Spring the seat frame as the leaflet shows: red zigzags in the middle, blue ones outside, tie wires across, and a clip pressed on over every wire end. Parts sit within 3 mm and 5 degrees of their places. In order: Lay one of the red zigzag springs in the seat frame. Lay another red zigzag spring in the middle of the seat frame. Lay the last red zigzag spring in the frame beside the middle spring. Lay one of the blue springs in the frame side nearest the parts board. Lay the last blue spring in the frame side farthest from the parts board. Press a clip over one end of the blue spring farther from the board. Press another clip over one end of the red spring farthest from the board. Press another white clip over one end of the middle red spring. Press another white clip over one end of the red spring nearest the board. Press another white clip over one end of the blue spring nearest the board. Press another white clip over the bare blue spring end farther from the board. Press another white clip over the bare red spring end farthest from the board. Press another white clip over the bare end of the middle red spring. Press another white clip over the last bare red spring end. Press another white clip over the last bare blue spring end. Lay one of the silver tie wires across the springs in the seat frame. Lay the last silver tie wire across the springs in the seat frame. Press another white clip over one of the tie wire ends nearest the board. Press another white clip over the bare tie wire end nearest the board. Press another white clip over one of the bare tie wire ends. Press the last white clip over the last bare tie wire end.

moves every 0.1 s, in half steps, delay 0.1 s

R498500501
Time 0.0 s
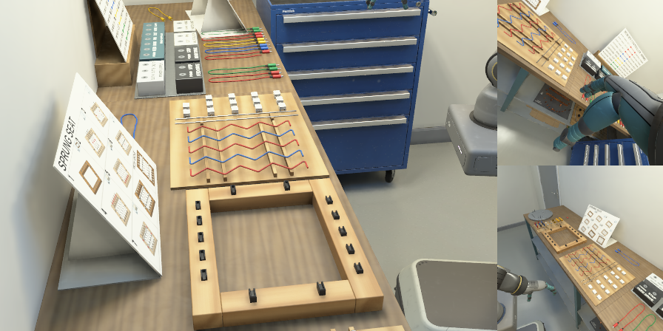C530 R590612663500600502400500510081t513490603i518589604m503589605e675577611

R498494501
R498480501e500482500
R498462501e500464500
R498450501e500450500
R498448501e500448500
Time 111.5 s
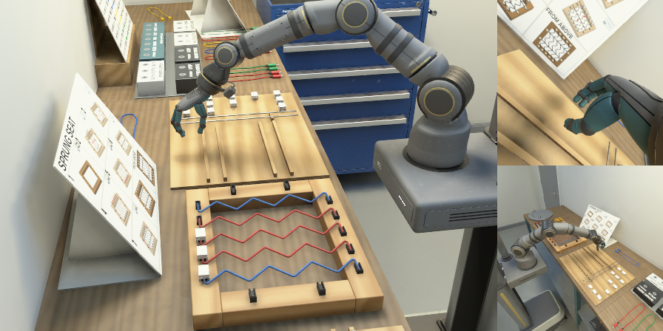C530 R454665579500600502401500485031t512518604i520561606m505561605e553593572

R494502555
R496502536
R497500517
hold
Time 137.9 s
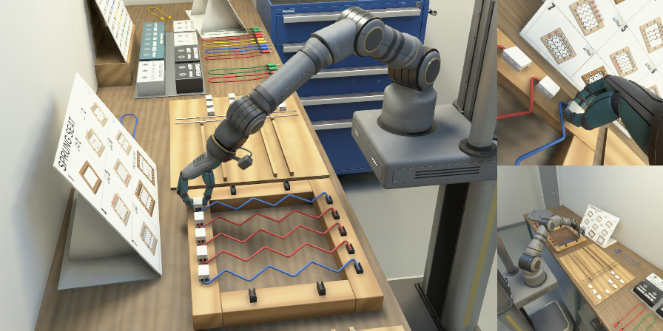C530 R464671506498600501401498489015t513527605i520554605m506554605e552596553

R499466552t500498500i500502500m500502500
R498468577t500497500i500502500
R497472600t500492500i500507500m500507500
R496476616i500505500m500505500
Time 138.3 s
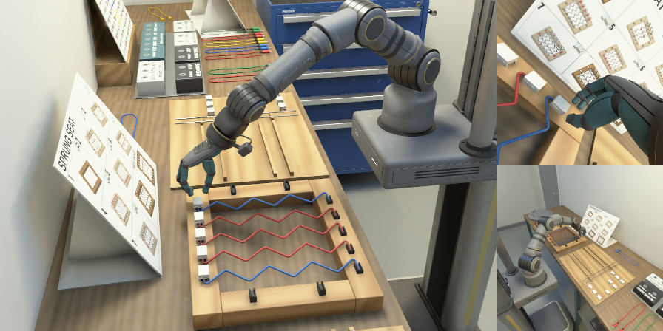C530 R464666513498600501401498488019t513525605i520556606m506556605e553591557

R497480627
R497484633
R498490635m499500500
R498492635
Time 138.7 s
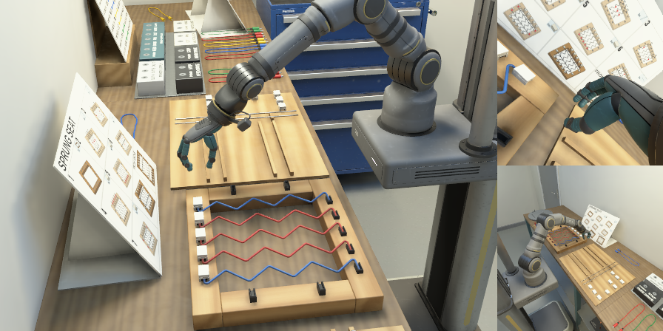C530 R463663534498600501401498488030t513518605i520561606m506561605e555582568

R498494635
R498494635502498499500
R496496634
R496498634
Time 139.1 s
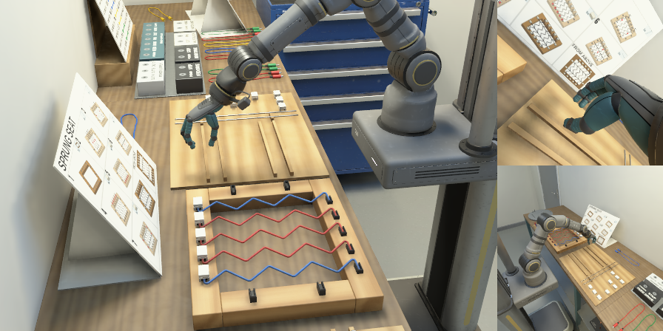C530 R463662557498600501401498488031t513518605i520561606m505561605e556577580

R496498634
R497500633499500498500
R497500633
R496502634
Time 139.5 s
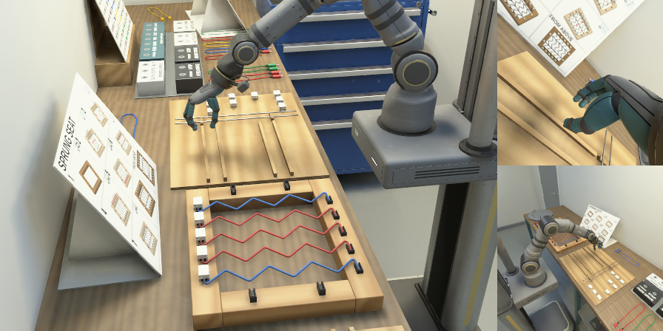C530 R462661581498600502401499488031t513518605i520561606m505561605e557576594

R497504636
R497504636502498499500e506524584
R498506635
R497506636
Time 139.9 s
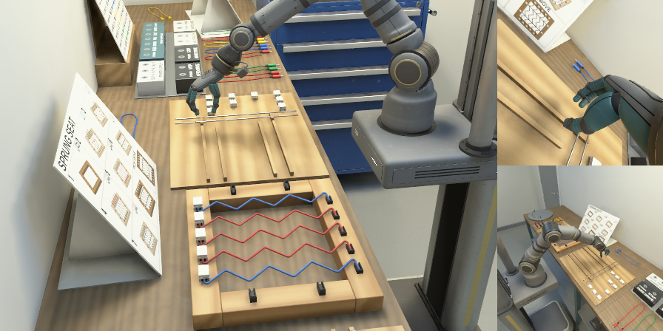C530 R462662604499600502401499487031t513518605i520561606m505561605e557579608

R496510634
R497512631
R497514631
R496516630
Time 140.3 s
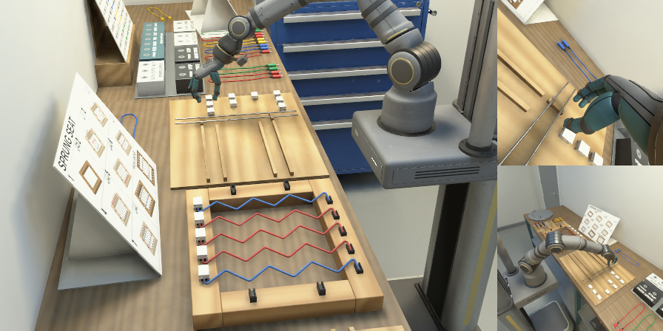C530 R461663627499600502401500486031t513518605i520561606m505561605e558585621

R496520621
R497524606
R498530586
R499532565
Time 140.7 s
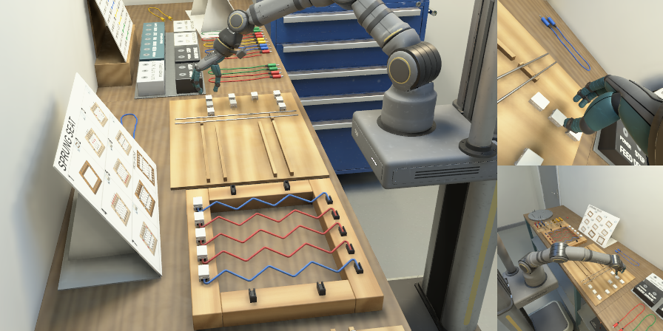C530 R460667648499600502401500486031t513518605i520561606m505561605e557595631

R500528540
R499522521
R499514507
hold
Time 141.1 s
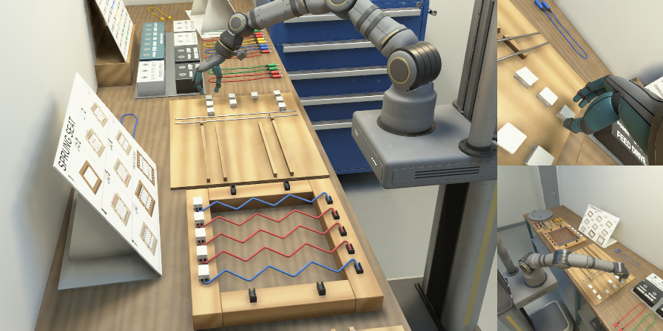C530 R460672657499600502401500487031t513518605i520561606m505561605e555601634

hold
hold
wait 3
R501498497
R500500496
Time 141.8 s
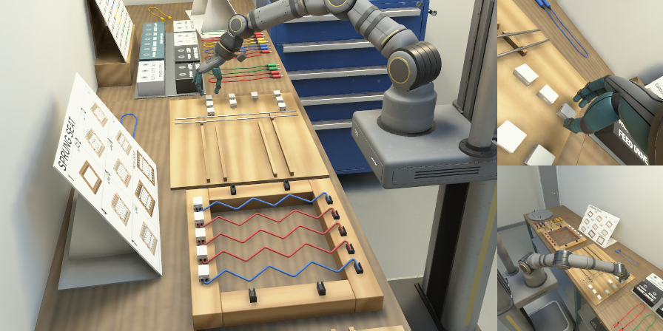C530 R460673657499600502401500487031t513518605i520561606m505561605e555602635

hold
hold
hold
R498502501
R496506502
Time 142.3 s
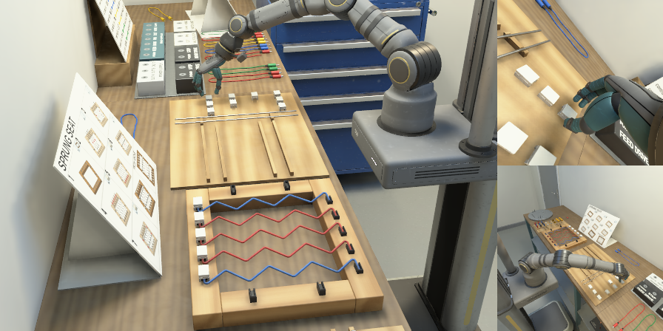C530 R460673657499600502401500487031t513518605i520561606m505561605e555601634

R496512502
R496518500
R497520499499502498500
R497518499
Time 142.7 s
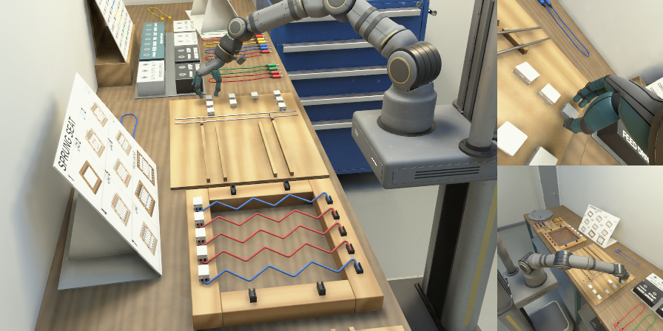C530 R460675657499600502401500487031t513518605i520561606m505561605e555603635

R500512500
R500508500
hold
R500502500
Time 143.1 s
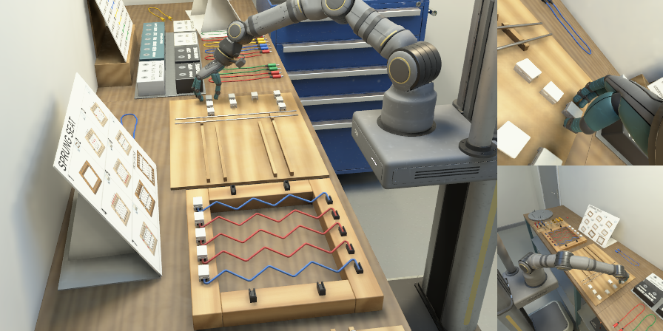C530 R460677657500600502401500487031t513518605i520561606m505561605e554604635

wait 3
Rt499506500i500494500m500495500
hold
Ri500494500m500495500
Rt500505500i500494500m500495500
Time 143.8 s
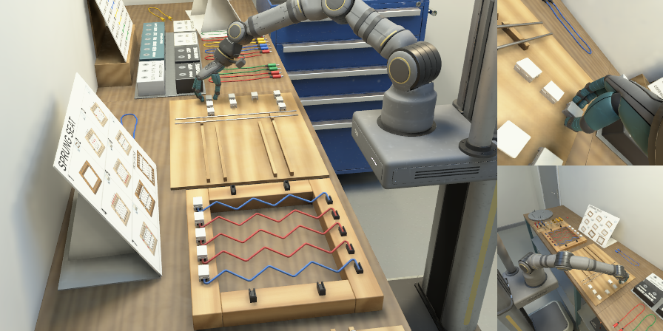C530 R460678657500600502401500487024t513521605i520557606m505558605e554604635

Rt500505500i500494500m500495500
Rt500505500i500494500m500495500
Rt500502499i500497499m500499499
Rt501509497i499495498m500497498
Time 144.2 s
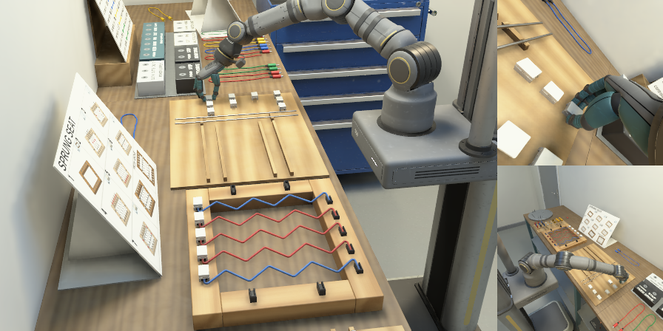C530 R460677657500600502401500487016t512524605i521552606m505553606e554604635

Rt502517494i498492497m500494497
Rt503521492i498490496m500491496
Rt502520493
hold
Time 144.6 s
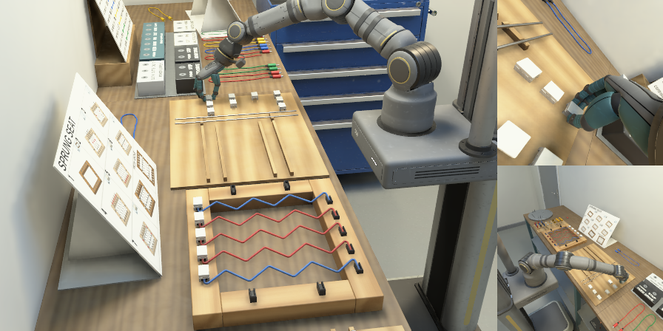C530 R460678657500600502401500487014t512526604i520552606m505553605e554604635

R500496500t502518494
R500490500
R500478496
R501464488
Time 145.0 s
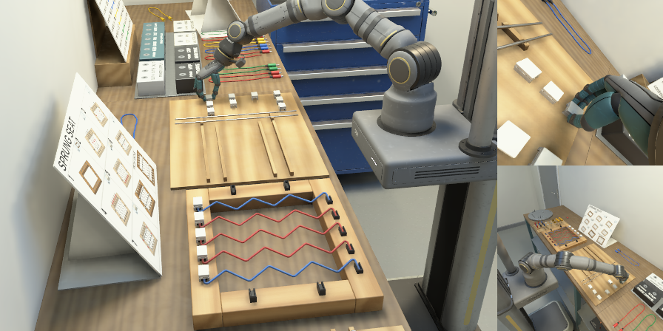C530 R460677657500600502401500487014t512526604i520552605m506553605e554604635

R504452471
R505450448
R509452419
R514458394t504519494
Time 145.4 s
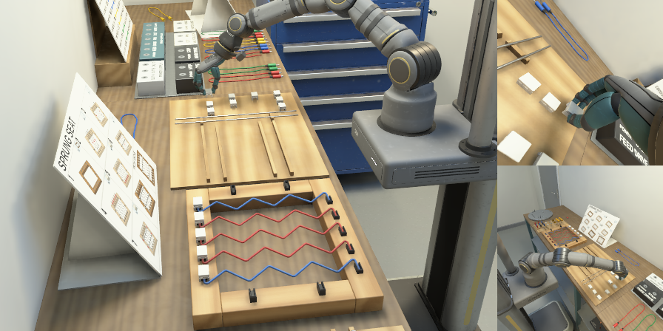C530 R460670653500600502401500487014t512526604i520552605m506553605e556598632

R520464378
R521470369
R527476366
R529482362
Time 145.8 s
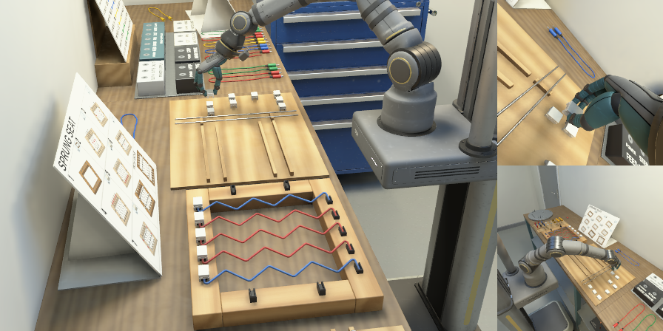C530 R463664633500600502401500488014t513526605i520552605m506553605e559586623

R532484363
R533484365
R536486366
R538488367
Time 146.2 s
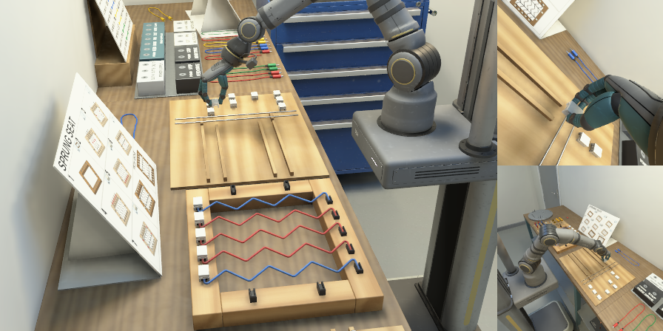C530 R468660610500600502401500488014t513526605i520552605m506553605e563576611

R540490366
R541490368
R543492367
R546494368
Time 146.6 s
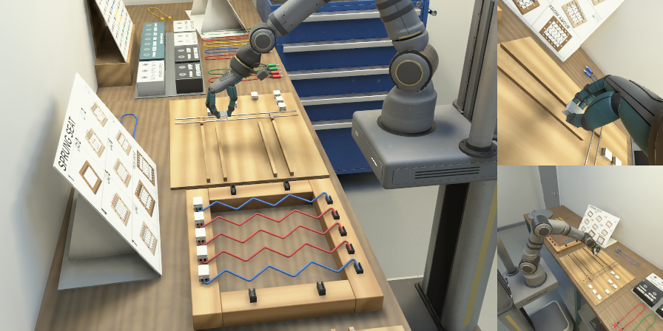C530 R475659586500600502401500488014t513526605i520552605m506553605e567571597

R547496367
R548496368
R551496369
R551496369t502519493i498490497m499492497
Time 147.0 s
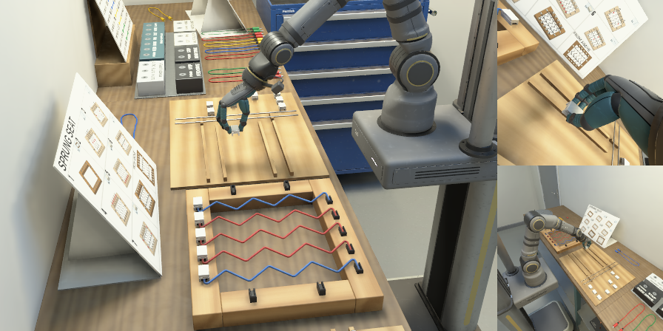C530 R484658563500600502401500487014t513526605i520552605m506553605e572568586

R553498368
R554498368
R555500369
R556500371
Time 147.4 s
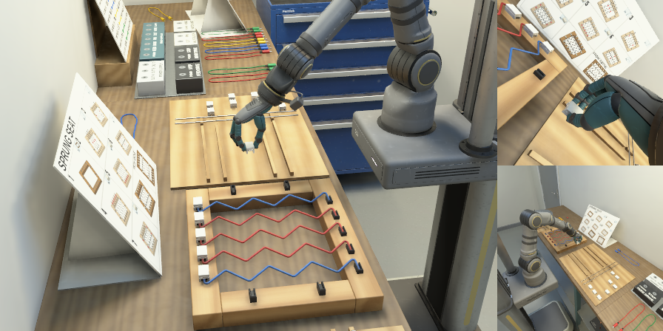C530 R493657541500600502401500487014t513526604i520552606m505553605e575568579

R559502372
R562500373
R564502374
R563502377
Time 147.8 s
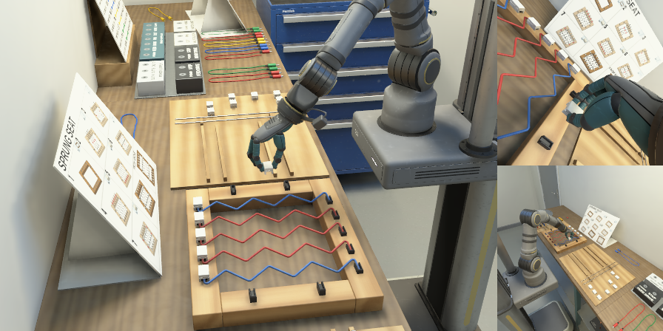C530 R503658518500600502401500488014t513526604i520552606m505553605e575570572

R564504378498498501500e488526445
R564506378
R567506379
R571506379t501518493
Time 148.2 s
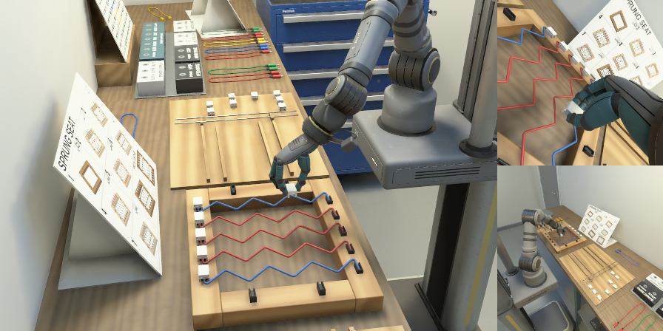C530 R514658496500600502401500487014t513526604i520552606m505553605e573574562

R574508380500500500500
R573510383
R571512388
R567514397
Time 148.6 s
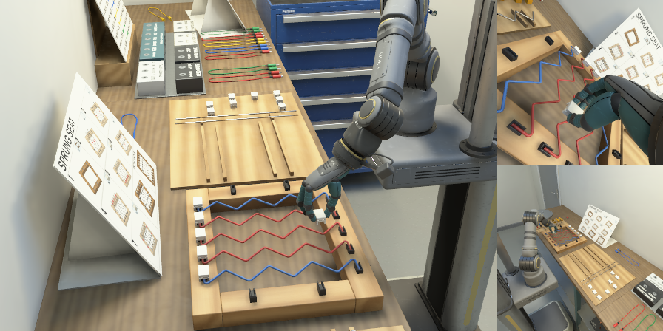C530 R527660475500600502401500487014t513526604i520552606m505553605e573583550

R559516412
R549520428
R535520449
R522520469
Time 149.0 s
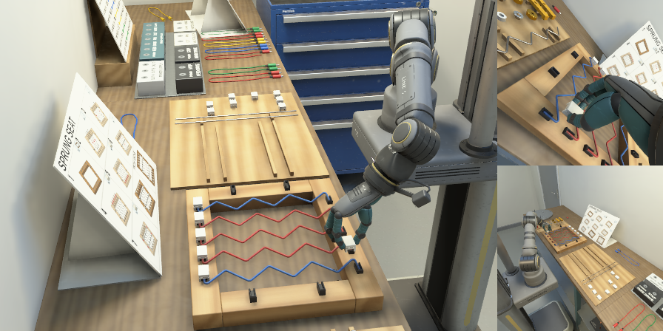C530 R538663459500600502401500487014t513526604i520552606m505553605e576594538

R512514483
hold
R500502500
hold
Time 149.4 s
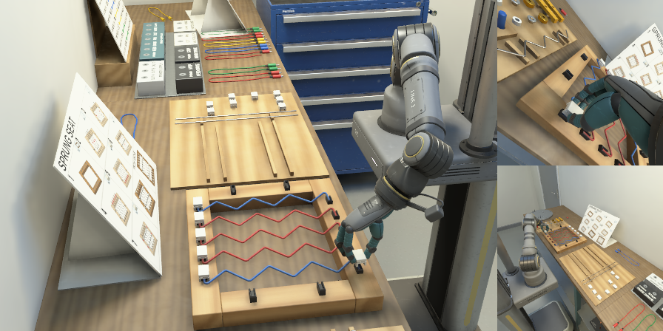C530 R541666454500600502401500487014t513526604i520552606m505553605e578599535

hold
hold
hold
hold
R497498504
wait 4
R501502502
R502504504499502503500
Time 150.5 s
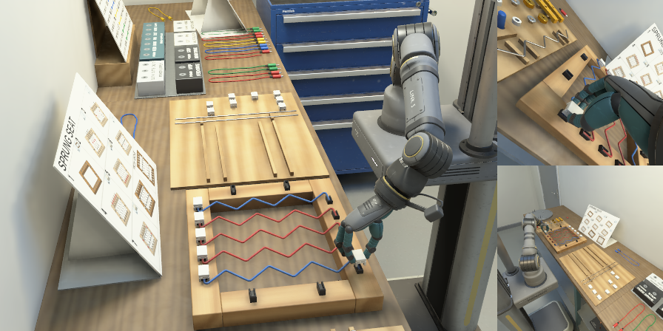C530 R541666454500600502401500487014t513526604i520552606m505553605e578598535

R504508503498504505500
R502508504498506505500
R501510502498506505500
R499510503
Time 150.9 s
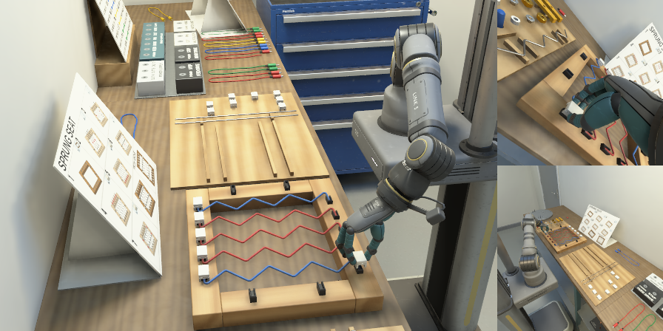C530 R541667454497600501401497489014t513526604i520552606m505553605e579599534

R499510503
R499510503
R499510503
R498510501
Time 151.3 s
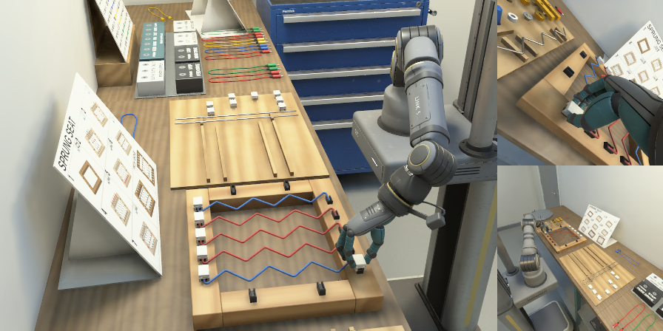C530 R541669455496600501401496491014t513526604i520552606m505553605e579600534

R498510501
R498508501
R499506503
R499508503
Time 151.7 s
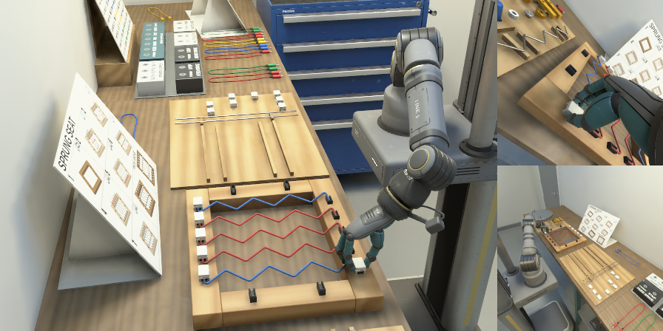C530 R541671454496600501401496491014t512526604i520552606m505553605e579600533

hold
hold
hold
R499498503t500509497i499494498m500496498
R497490504t500500501i500499500m500499500
